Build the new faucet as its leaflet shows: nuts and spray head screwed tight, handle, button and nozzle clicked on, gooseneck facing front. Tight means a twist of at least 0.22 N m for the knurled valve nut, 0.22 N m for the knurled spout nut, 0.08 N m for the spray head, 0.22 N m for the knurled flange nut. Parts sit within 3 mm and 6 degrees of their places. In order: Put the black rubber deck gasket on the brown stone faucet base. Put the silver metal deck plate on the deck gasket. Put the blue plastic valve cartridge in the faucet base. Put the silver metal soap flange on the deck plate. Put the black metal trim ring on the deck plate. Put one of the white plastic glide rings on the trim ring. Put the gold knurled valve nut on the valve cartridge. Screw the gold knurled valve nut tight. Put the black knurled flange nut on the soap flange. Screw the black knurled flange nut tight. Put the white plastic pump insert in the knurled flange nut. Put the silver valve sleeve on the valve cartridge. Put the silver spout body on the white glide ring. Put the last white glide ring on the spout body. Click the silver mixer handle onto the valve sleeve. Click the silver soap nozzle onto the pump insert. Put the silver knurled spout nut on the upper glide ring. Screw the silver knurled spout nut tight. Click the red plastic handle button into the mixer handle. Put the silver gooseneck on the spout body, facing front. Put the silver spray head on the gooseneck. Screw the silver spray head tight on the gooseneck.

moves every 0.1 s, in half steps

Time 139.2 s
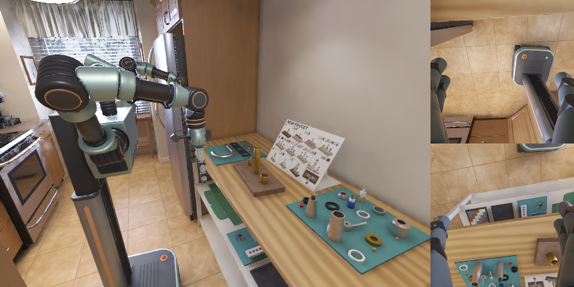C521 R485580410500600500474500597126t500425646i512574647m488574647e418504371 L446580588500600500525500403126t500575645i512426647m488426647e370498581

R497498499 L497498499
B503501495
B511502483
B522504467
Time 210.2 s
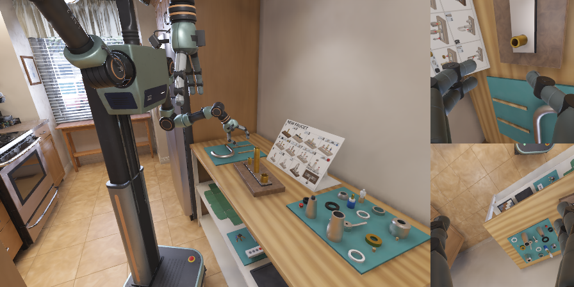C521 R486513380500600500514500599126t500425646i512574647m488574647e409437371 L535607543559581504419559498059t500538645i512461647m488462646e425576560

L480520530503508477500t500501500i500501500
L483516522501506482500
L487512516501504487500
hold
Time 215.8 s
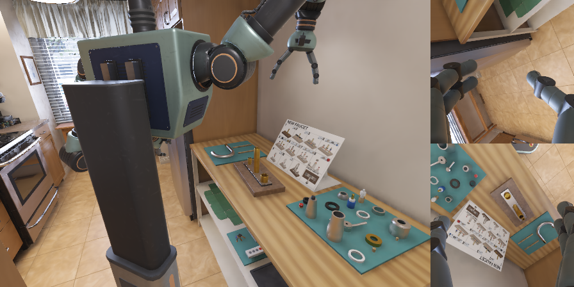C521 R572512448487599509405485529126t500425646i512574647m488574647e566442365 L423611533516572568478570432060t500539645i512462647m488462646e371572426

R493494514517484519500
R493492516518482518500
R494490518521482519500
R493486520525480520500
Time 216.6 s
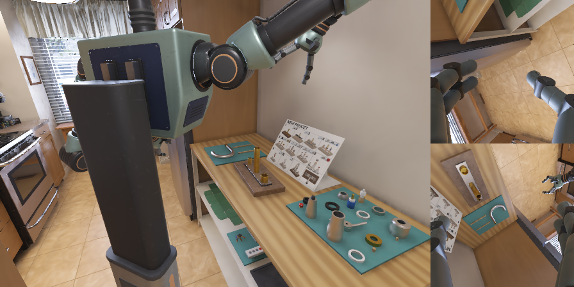C521 R570508456456584531411456494126t500425646i512574647m488574647e578460361 L423611533516572568478570432060t500539645i512462647m488462646e371572426

R503478523540478523500
R507478521543480521500
R510476520548482521500
R514474518550484522500
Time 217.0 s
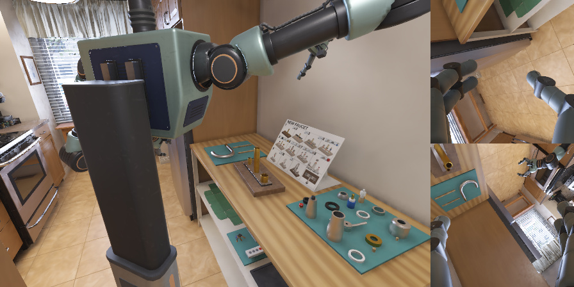C521 R571504462438564545422448466126t500425646i512574647m488574647e584474359 L423611533516572568478570432060t500539645i512462647m488462646e371572426

R518474517551486520500
R522476517558488519500
R528478515560492519500e515588505
R533478512562496520500e512592508
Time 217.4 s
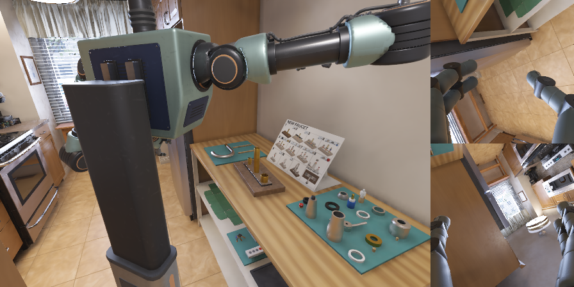C521 R576497466425529559434458437126t500425646i512574647m488574647e588491360 L423611533516572568478570432060t500539645i512462647m488462646e371572426

R539482510562500520500
R542486508564506519500
R549492508564512519500
R554500506564518519500
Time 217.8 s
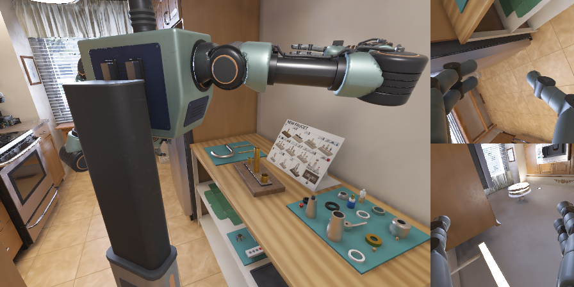C521 R586494469426489566436482425126t500425646i512574647m488574647e588510363 L423611533516572568478570432060t500539645i512462647m488462646e371571426

R561510505564526523500
R572522507559536528500
R588542509552548532500
R608570510543560541500
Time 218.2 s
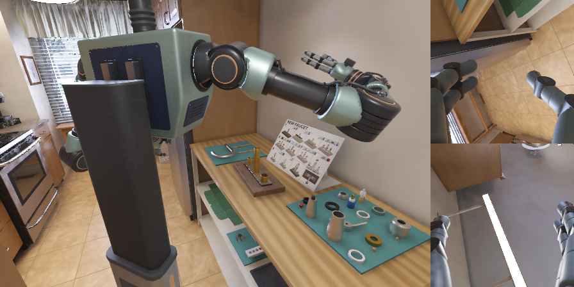C521 R603498470449447568420498440126t500425646i512574647m488574647e584530367 L423611533516572568478570432060t500539645i512462647m488462646e371572426

R626610506526572552500
R640656498505580560500
R642702489483580570500
R623726477468568574500
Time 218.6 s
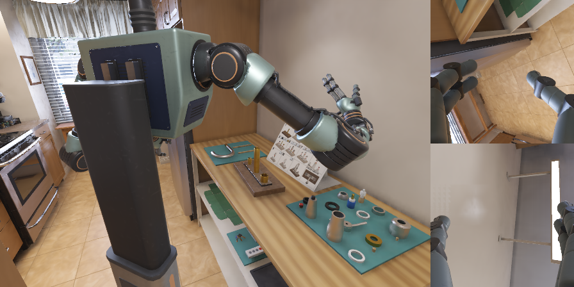C521 R633529471515435575407465488126t500425646i512574647m488574647e573549369 L423611533516572568478570432060t500539645i512462647m488462646e371572426

R590724472459548573500
R564710471457532570500
R545692473459522569500
R529666475463514567500
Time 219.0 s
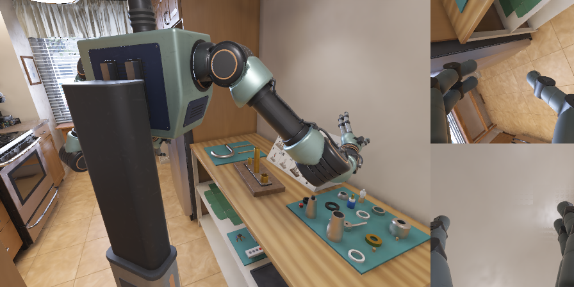C521 R650574465559477578437427526126t500425646i512574647m488574647e564557367 L423611533516572568478570432060t500539645i512462647m488462646e371572426

R516634481470508564500
R512612482474508563500
R510590483479508560500
R509574481481508558500
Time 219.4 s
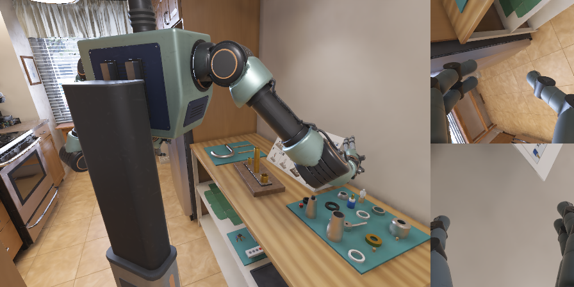C521 R653601461564520574476413543126t500425646i512574647m488574647e564556366 L423611533516572568478570432060t500539645i512462647m488462646e371572426

R508560477482512555500
R506550474483516553500
R506542467482520551500
R504536462481522549500
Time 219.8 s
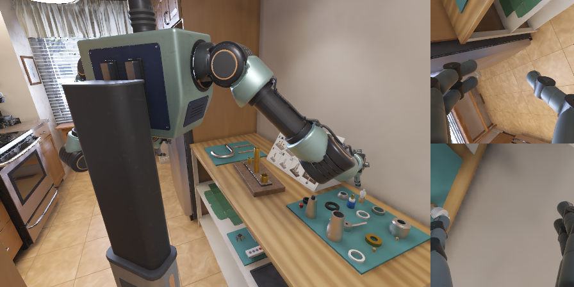C521 R654613456558552563515417554126t500425646i512574647m488574647e568554367 L423611533516572568478570432060t500539645i512462647m488462646e371572426

R500530459482524544500
R499524455482526540500
R498520453478526537500
R494514455477524533500
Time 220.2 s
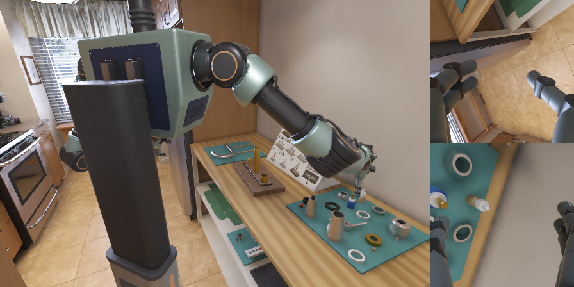C521 R654620446548576544549435558126t500425646i512574647m488574647e571551369 L423611533516572568478570432060t500539645i512462647m488462646e371572426

R495506457477520527500
R493500457476518525500
R493496462474512521500
R492492471473504520500
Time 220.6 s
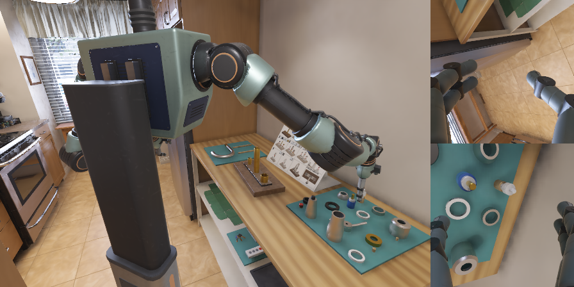C521 R653622437537590525566456560126t500425646i512574647m488574647e574548372 L423611533516572568478570432060t500539645i512462647m488462646e371572426

R491488478473496518500
R488484488475488517500
R487482495476480516500
R486480502478476515500
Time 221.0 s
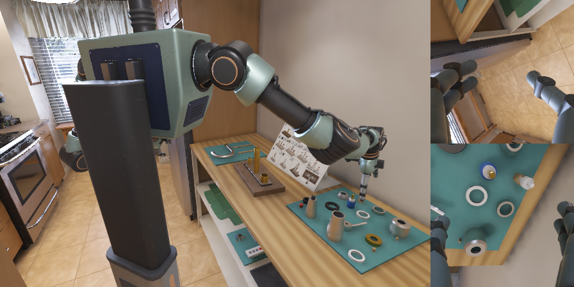C521 R651619434524597510566476572126t500425646i512574647m488574647e576547379 L423611533516572568478570432060t500539645i512462647m488462646e371572426

R486480508484474513500
R488480512488472512500
R486482512489474511500
R486484512491476510500
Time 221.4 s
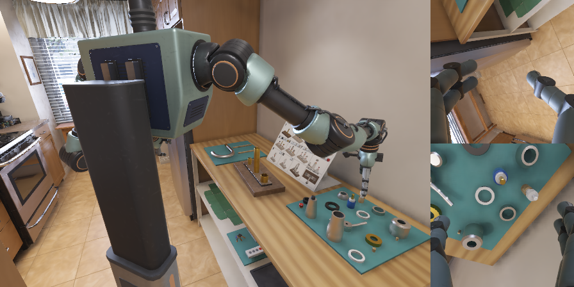C521 R649616436514599504552490585126t500425646i512574647m488574647e577546387 L423611533516572568478570432060t500539645i512462647m488462646e371572426

R486484512493476509500
R486484512495478509500
R488484512495480509500
R489484509497482508500
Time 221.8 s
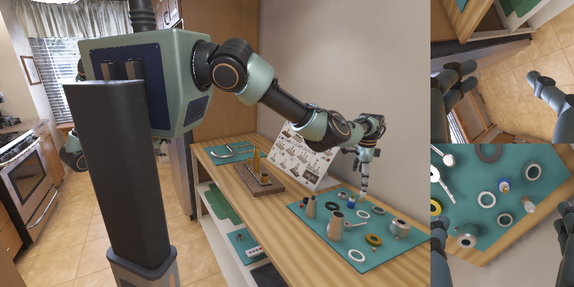C521 R646613439507600501538497592126t500425646i512574647m488574647e578545392 L423611533516572568478570432060t500539645i512462647m488462646e371572426

R489486509499484507500
R490488508498486505500
R492488506498488505500
R492490506500492504500
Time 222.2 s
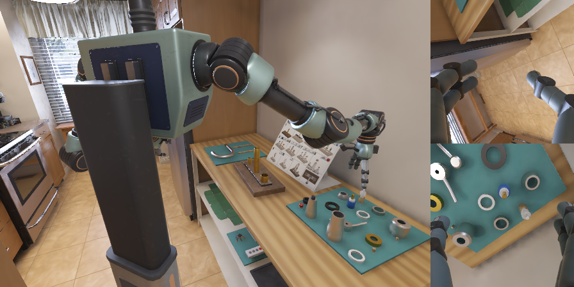C521 R644611441502600500528500596126t500425646i512574647m488574647e578544395 L423611533516572568478570432060t500539645i512462647m488462646e371571426

R493492503499494503500
R494494502499496503500
R496496500
R496496500500498500500
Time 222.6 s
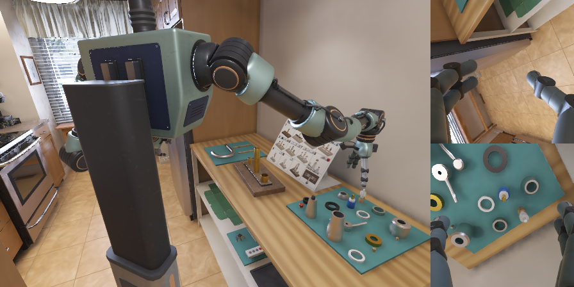C521 R644610442500600499525501597126t500425646i512574647m488574647e578543397 L423611533516572568478570432060t500539645i512462647m488462646e371571426

hold
hold
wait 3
R497496497
hold
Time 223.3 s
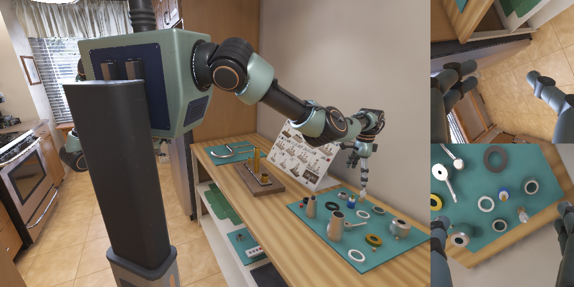C521 R643610441500600499524501597126t500425646i512574647m488574647e578544396 L423611533516572568478570432060t500539645i512462647m488462646e371571426

hold
hold
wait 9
L497500499
R495506498e500510500 L497508499e501512502
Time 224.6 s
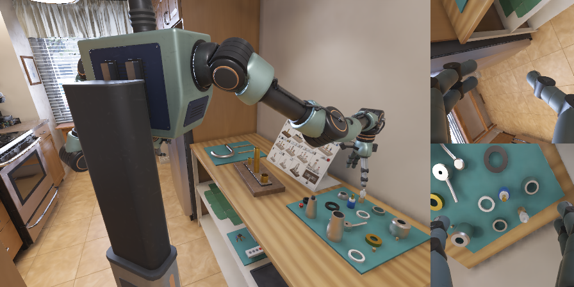C521 R643610441500600499524501597126t500425646i512574647m488574647e578544396 L423611533516572568478570432060t500539645i512462647m488462646e371571426

R497522497e500526500 L497524499e501528502
R497540499e499540503 L497542499e503542501
R498550501e499544507 L497552499e504546498
R498550501e499544507 L497552499e506544498
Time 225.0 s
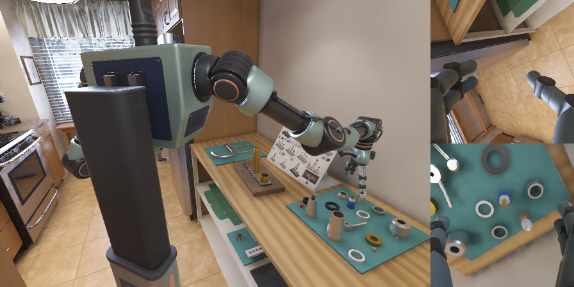C521 R643620442500600499524501597126t500425646i512574647m488574647e578551396 L423620533516572568478570432060t500539645i512462647m488462646e372579425

R499542498e499542503 L497544499e502542499
R497538497e500542500 L499540498e503544501
R497538497e500542500 L499538498e501544502
R497536497e500542500 L497536499e499542503
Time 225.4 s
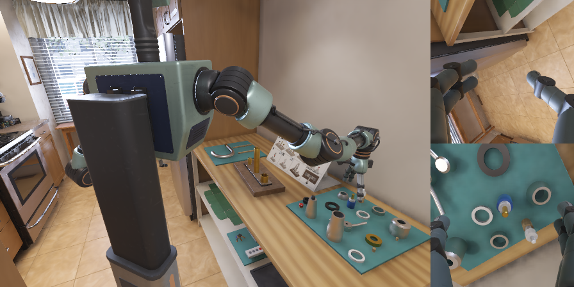C521 R643629441500600499524501597126t500425646i512574647m488574647e578560396 L423629533516572568478570432060t500539645i512462647m488462646e372588425

R499526498e503540497 L497528499e495540504
hold
R497500499
hold
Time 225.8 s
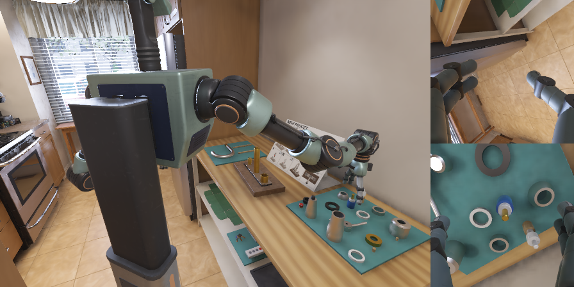C521 R643631441500600499524501597126t500425646i512574647m488574647e578565396 L423632533516572568478570432060t500539645i512462647m488462646e371593426

hold
hold
R500502500t500504500i500496500m500496500
R504506498t500512500i500488500m500488500
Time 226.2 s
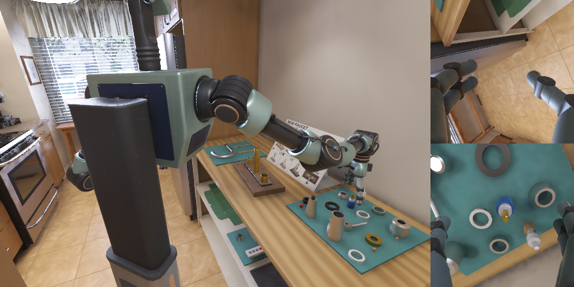C521 R644632441500600499524501597126t500427646i512571647m488571647e578565396 L423632533516572568478570432060t500539645i512462647m488462646e371593426

R506510498
R506512500t500510499i500489499m500489499
R504516500t500507500i500489500m500489500
R499518498t500506500i500489500m500489500
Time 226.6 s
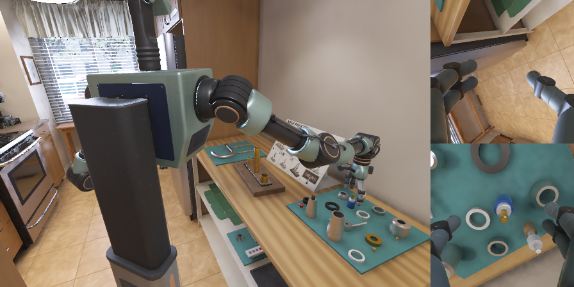C521 R645635441500600499524501597099t500440646i512556647m488556647e578564400 L423632533516572568478570432060t500539645i512462647m488462646e371593426

R497518499t500506500i500488500m500488500
R497518499t500506500i500489500m500489500
R497516499t500507500i500488500m500488500
R497514499t500508500i500488500m500488500
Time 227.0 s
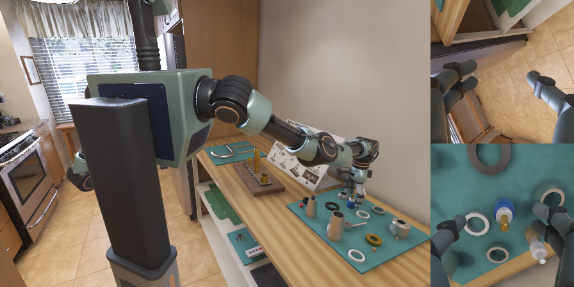C521 R645639441500600499524501597078t500448646i512543647m488543647e578564402 L423632533516572568478570432060t500539645i512462647m488462646e371593426

R497510499t500509500i500488500m500488500
R497506499t500509500i500488500m500488500
R497502497t500509500i500489500m500489500
Rt500509500i500495500m500495500
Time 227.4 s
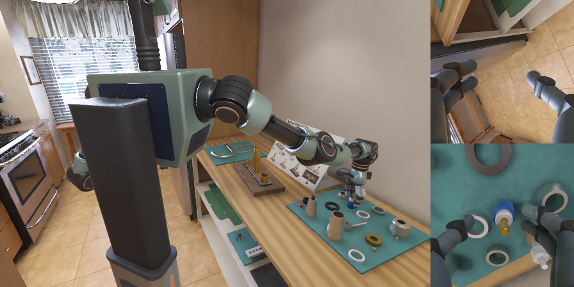C521 R645641441500600499524501597057t500457646i512531647m488531647e578564403 L423632533516572568478570432060t500539645i512462647m488462646e371593426

Rt500511500i500495500m500495500
R497498499t500512500
Rt500502499i500497499m500497499
Rt500510498i500490498m500490498
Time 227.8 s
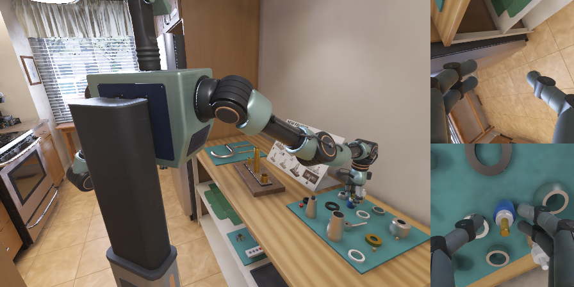C521 R645641441500600499524501597041t500468646i512526647m488526647e578564403 L423632533516572568478570432060t500539645i512462647m488462646e371593426

Rt500503500i500498500m500498500
Rt500512498i500493499m500493499
Rt500502501i500498501m500498501
Rt500504501i500496501m500496501
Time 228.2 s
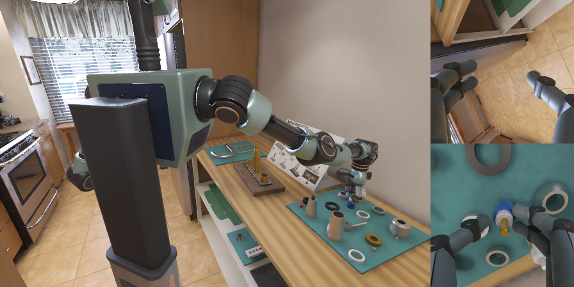C521 R645641441500600499524501597027t500476645i512520646m488520646e578564403 L423632533516572568478570432060t500539645i512462647m488462646e371593426

Rt500503501i500497501m500497501
Rt500504500i500495500m500495500
Rt500505500i500494500m500494500
Rt500505500i500495500
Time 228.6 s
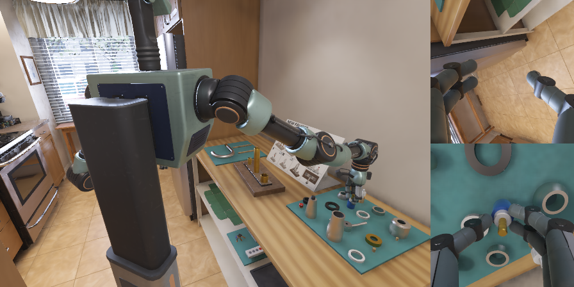C521 R645641441500600499524501597018t500480645i512515647m488515647e578564403 L423632533516572568478570432060t500539645i512462647m488462646e371593426

Rt500505500i500495500m500495500
Rt500500499i500495500m500494500
Ri500499500
Rt500505498i500496498m500496498
Rt500511497i500495498m500496498
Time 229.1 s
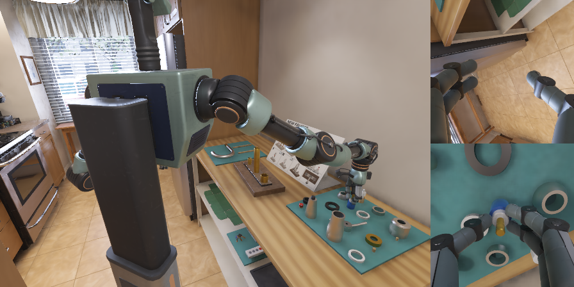C521 R645641441500600500524500597016t500479645i512512647m488512648e578564403 L423632533516572568478570432060t500539645i512462647m488462646e371593426

Ri500495497
Ri500494497m500495497
Ri500492497m500493497
R497488499i500491497m500492497e502490504 L497490499e501492502
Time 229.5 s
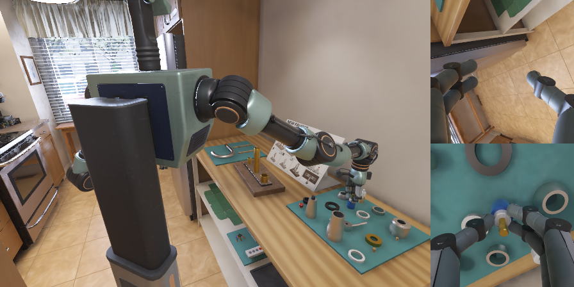C521 R645641441500600499524501597014t500482645i512514647m488514647e578564403 L423632533516572568478570432060t500539645i512462647m488462646e371593426

R497472499e502474504 L497474499e501476502
R499456498t500509497i500491496e501460502 L497458499e501462502
R497444499e501456497 L497446499e499456503
R497442497i500490496m500491497e500458496 L497444497e497456503
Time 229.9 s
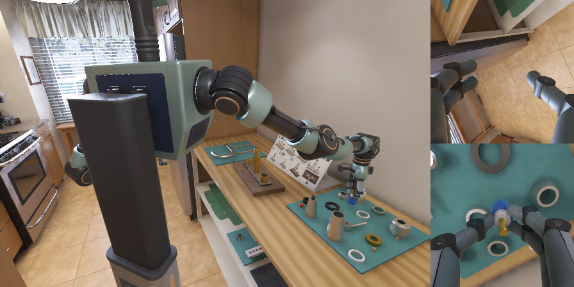C521 R645634441500600499524501597014t500482645i512513647m488514647e578557402 L423624533516572568478570432060t500539645i512462647m488462646e371586426

R497446499e501456497 L497450499e499458503
R497452499e501454502 L497456499e503458501
R497458499e500456504 L497460499e504458500
R497462499t500510497m500491496e499454509 L497464499e506458498
